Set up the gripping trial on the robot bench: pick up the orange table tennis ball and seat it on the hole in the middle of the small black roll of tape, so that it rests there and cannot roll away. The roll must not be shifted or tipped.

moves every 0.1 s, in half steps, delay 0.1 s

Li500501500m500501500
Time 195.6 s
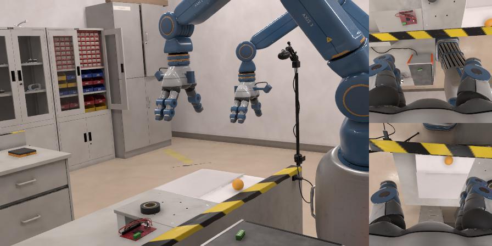C509 R553553602500600500436500423115t500428616i515570617m485570617e621465588 L496534518500600500564500577115t500572616i515429617m485429617e553454472

R501500502 L510502515t500495500i500506500m500506500
R503500503 L525506536t500488500i500512500m500512500
R506500508 L540516560i500512500m500512500
R512498511 L550528578t500489499i500511499m500511499
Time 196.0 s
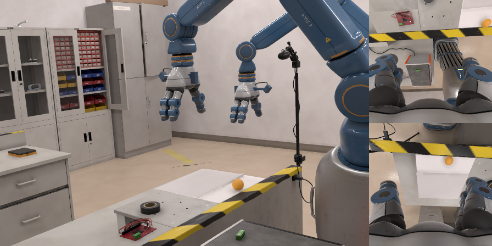C509 R553553603500600500436500423115t500428616i515570617m485570617e621465588 L501536526500600500564500577101t500563617i515439618m485439618e553454475

R513498513 L555540584t500490499i500511499m500511499
R513500515 L554546583t500489500i500511500m500511500
R514500517 L551552580t500488500i500512500m500512500
R515500518 L550556578t500488500i500511500m500511500
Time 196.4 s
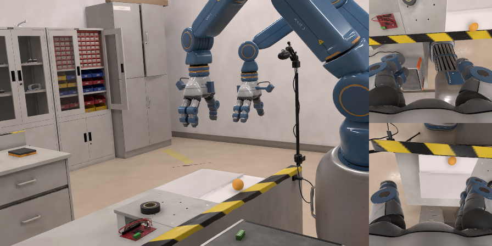C509 R556553606500600500436500423115t500428616i515570617m485570617e623464589 L511544542500600499564500577081t500553616i515449617m485449617e551455483

R515498518 L551560577t500497500i500503500m500503500
R515498518 L550562575t500489499i500509499m500509499
R514500517 L548564572t500496500i500503500m500503500
R512500514 L546568571t500493499i500506499m500506499
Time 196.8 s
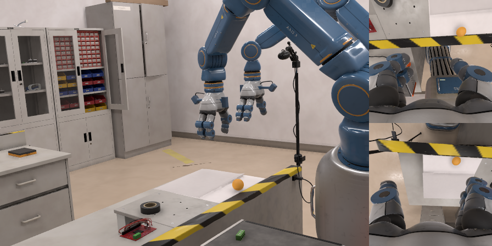C509 R559553610500600500436500423115t500428616i515570617m485570617e625464590 L522558558500600499564500577064t500544616i515458617m485458617e549461498

R509498508 L544572568t500485497i500513498m500513498e494544568
R507498505 L542574566t500501500i500500501m500500501
R504500505 L541576565t500503501i500498501m500498501
L540580560
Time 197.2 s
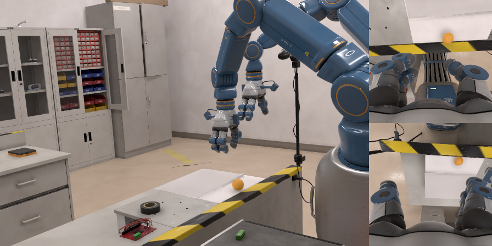C509 R561553612500600500436500423115t500428616i515570617m485570617e627464591 L532574573500600499564500577049t500536615i515464617m485464617e549470513

L535578551
L526572541t500502500
R500498497 L518560527
L509546514
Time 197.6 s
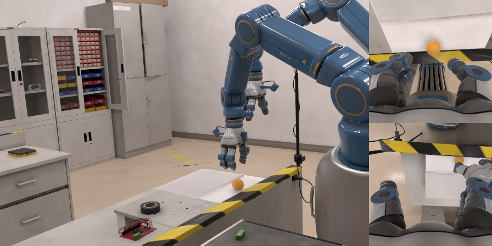C509 R561553612500600500436500423115t500428616i515570617m485570617e627464591 L538591584500600499564500577059t500542616i515460618m485460618e551483527

L505528506
L504514502
L502504499
hold
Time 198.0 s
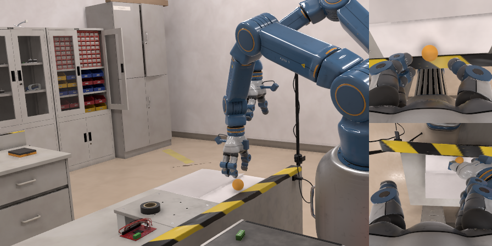C509 R561553612500600500436500423115t500428616i515570617m485570617e627464591 L539596585500600500564500577059t500542616i515460618m485460618e551488531

L500500500
L500500500
Lt500499500i500501500m500501500
L502508499t500495500i500505500m500505500
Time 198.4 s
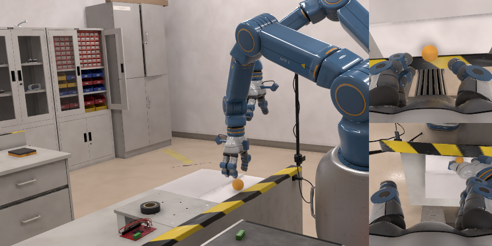C509 R561553612500600500436500423115t500428616i515570617m485570617e627464591 L539596585500600500564500577059t500542616i515460618m485460618e551488531

L502522499
L500532500t500495500i500505500m500505500
L500536500t500495500i500505500m500505500e491528508
L500534500t500495500i500505500m500505500
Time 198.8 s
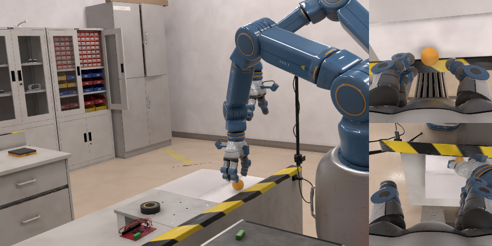C509 R561553612500600500436500423115t500428616i515570617m485570617e627464591 L539602585500600500564500577051t500538616i515464618m485464618e551491533

L499526498t500495500i500505500m500505500
L502516499t500495500i500505500m500505500
L502508499t500495500i500506500m500506500
Lt500495500i500506500m500506500
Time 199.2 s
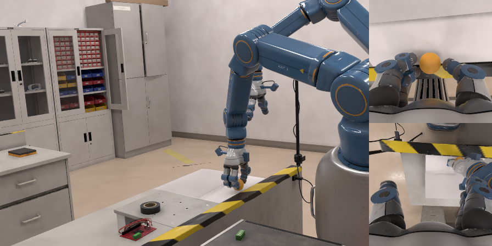C509 R561553612500600500436500423115t500428616i515570617m485570617e627464591 L539607585500600500564500577040t500532616i515470618m485470618e550495534

L500502500t500495500i500506500m500506500
L500500500t500495500i500506500m500506500
Lt500499500i500502500m500504500
Lt500498499i500502499m500502499
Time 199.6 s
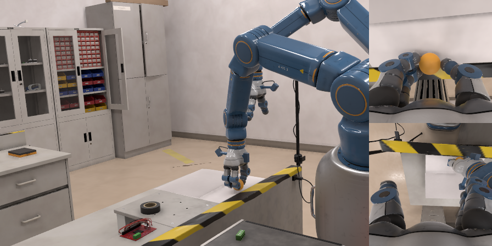C509 R561553612500600500436500423115t500428616i515570617m485570617e627464591 L539607585500600500564500577032t500529617i515474618m485475618e550496534

L502494499t500495498i500504498m500503498
L499484498t500493497i500505497m500505497
L491468495
L480454488t500493497i499506498
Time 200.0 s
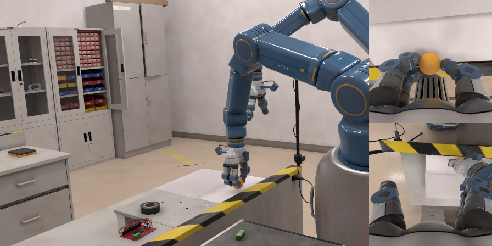C509 R561553612500600500436500423115t500428616i515570617m485570617e627464591 L539605585500600500564500577030t500528616i516475617m484475617e550494534

L459450477m501504499
L439450468m502504499
L423456461t500494498i498506498
L417466457
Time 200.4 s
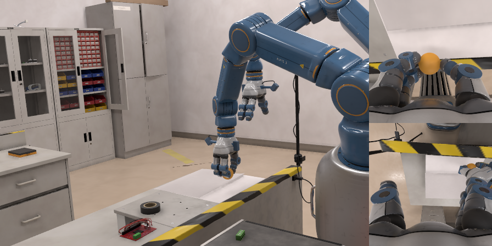C509 R561553612500600500436500423115t500428616i515570617m485570617e627464591 L529594580500600500564500577029t500527615i516475618m484476617e546488527

L416476456
L415482454
L412488454e461512457
L413492453i497506498m503504499e462518458
